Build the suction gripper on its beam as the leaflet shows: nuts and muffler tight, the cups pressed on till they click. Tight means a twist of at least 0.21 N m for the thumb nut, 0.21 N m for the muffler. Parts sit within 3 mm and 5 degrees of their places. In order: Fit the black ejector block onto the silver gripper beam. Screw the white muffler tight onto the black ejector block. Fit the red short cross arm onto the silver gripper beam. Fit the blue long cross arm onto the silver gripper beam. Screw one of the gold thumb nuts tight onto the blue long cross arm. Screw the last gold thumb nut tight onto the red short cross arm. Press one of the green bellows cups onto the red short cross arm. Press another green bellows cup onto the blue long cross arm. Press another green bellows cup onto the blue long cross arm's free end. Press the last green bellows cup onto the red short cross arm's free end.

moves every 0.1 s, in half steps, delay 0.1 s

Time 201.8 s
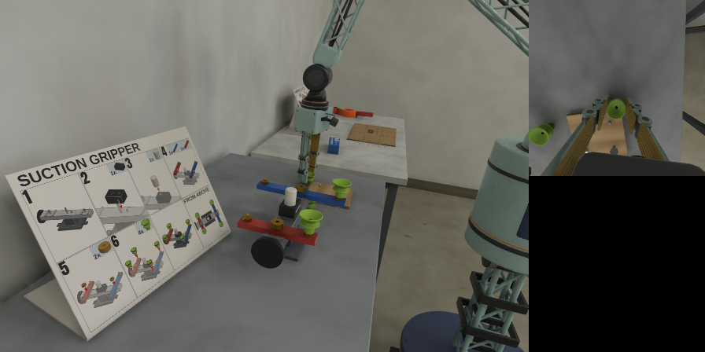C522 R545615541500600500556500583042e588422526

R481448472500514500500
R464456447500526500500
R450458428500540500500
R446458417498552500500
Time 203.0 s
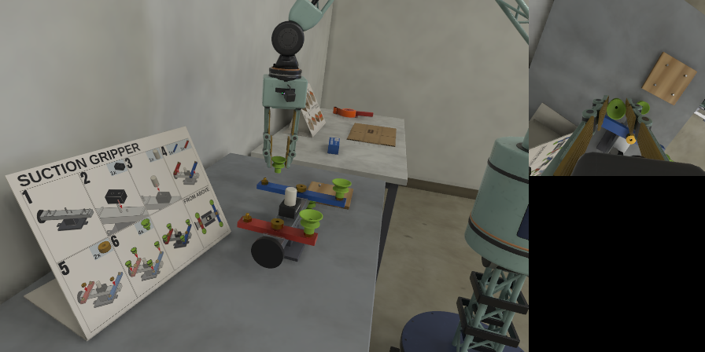C522 R515587496501600501600499499042e590411492

R462480445496526502500
R478494467
R491504489
R498506498498500502500
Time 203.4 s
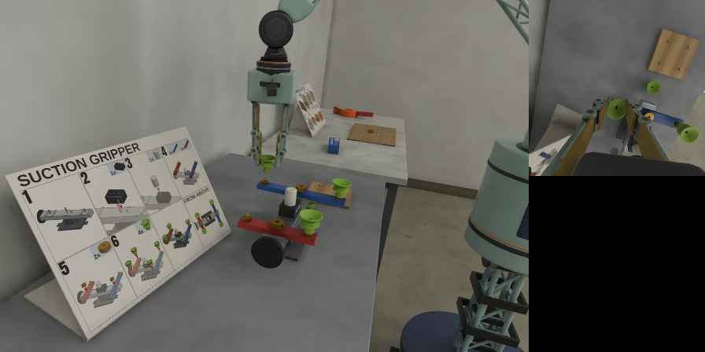C522 R508583486501600501599499483042e588412485

hold
R500504500
hold
hold
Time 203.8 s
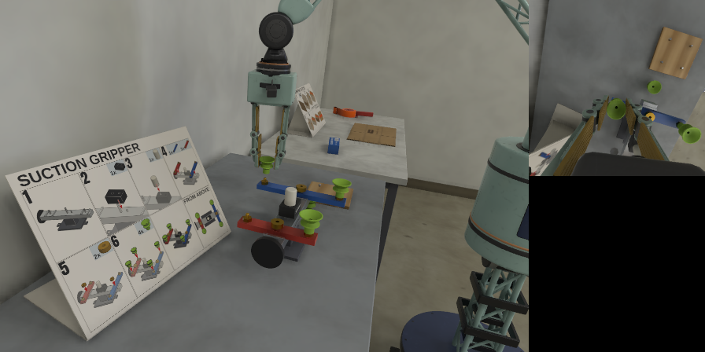C522 R508584486500600500598500483042e588413485

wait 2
R498500496
R499502492
R499502490
R499502490
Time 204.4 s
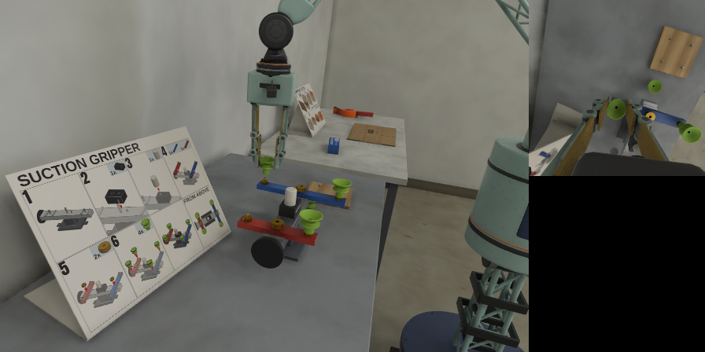C522 R507584485500600500599500483042e588413484

R497502490
R497502490
R497502490
R499502492
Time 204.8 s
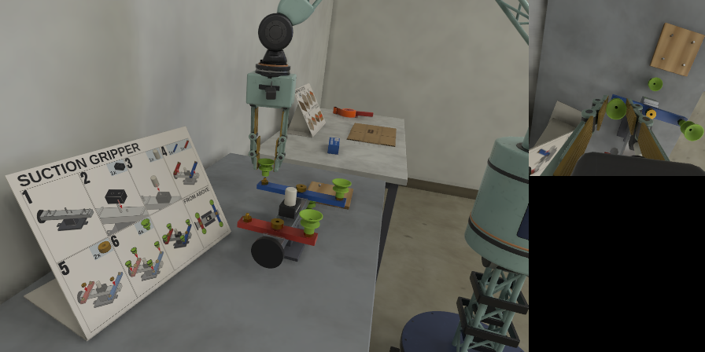C522 R507585483500600500599500483045e587414483

R501506494
R500510498
R500510500
R500508500
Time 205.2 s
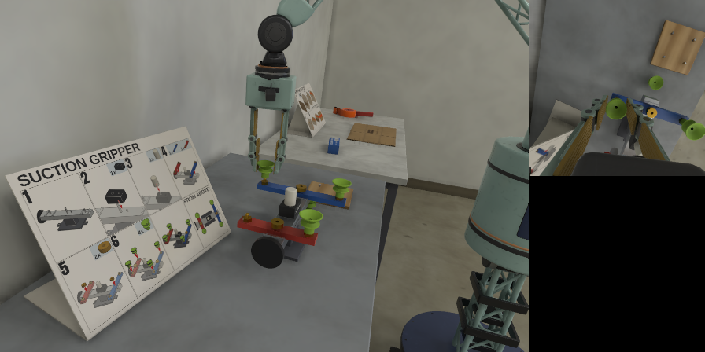C522 R507586482500600500599500483046e587414482

R500506500
R500506500
R500506500
R500504500
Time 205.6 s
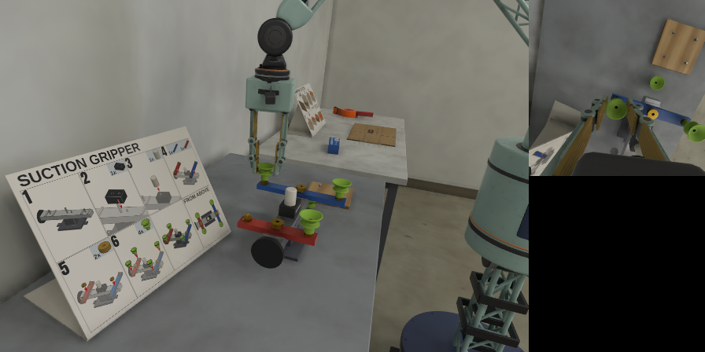C522 R507587482500600500599500483047e586415482

hold
hold
R500506500500500500490
R500510500
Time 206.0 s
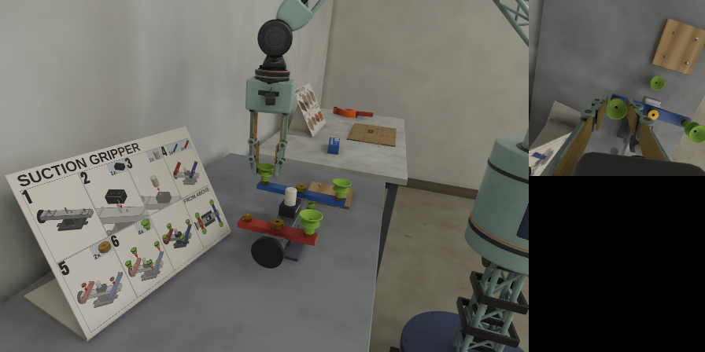C522 R507588482500600500599500483047e586416482

R500512500
R500516500
R500518500
R500522500
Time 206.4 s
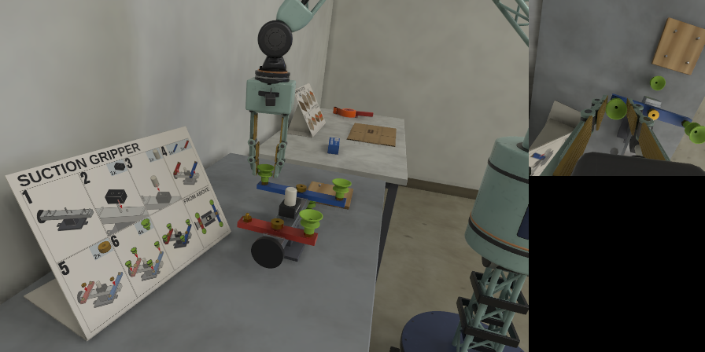C522 R507589482500600499599500483047e585416483

hold
hold
R500516500
R500510500
R500506500
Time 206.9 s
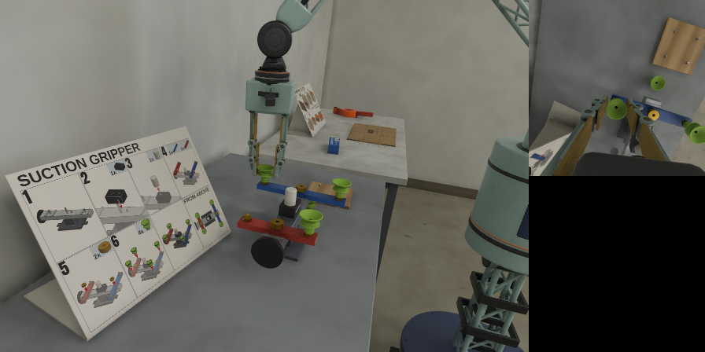C522 R507589482500600499599500483047e585416483

R500500500
R500498500
R500496500
hold
hold
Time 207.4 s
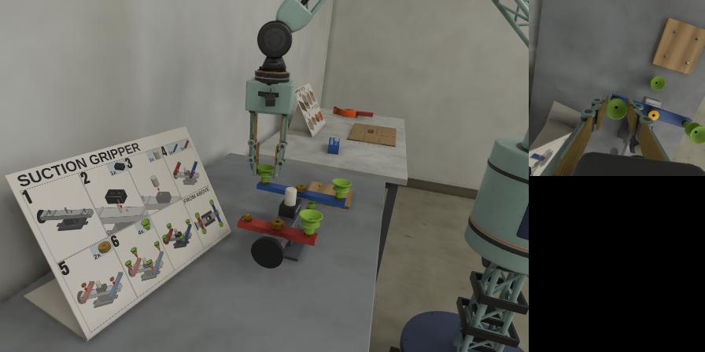C522 R507589482500600500599500483047e585416482

hold
R500498500500500500510
R500502500500500500512
hold
hold
